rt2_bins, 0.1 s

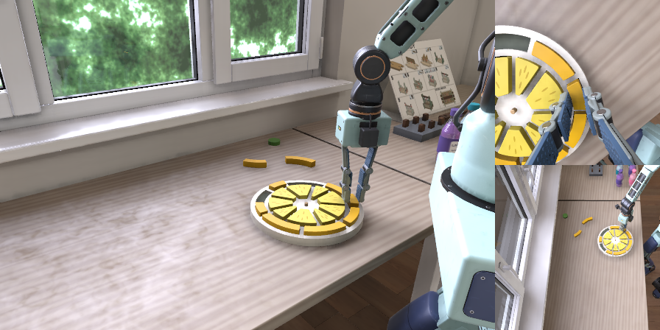R 222 -287 52, 1 0 -100, -92 -39 0, 19. Base. Camera 192 501 466, 31 -85 -42, -94 -34 0

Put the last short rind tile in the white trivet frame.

0 128 128 128 128 128 128 192 128 128 128
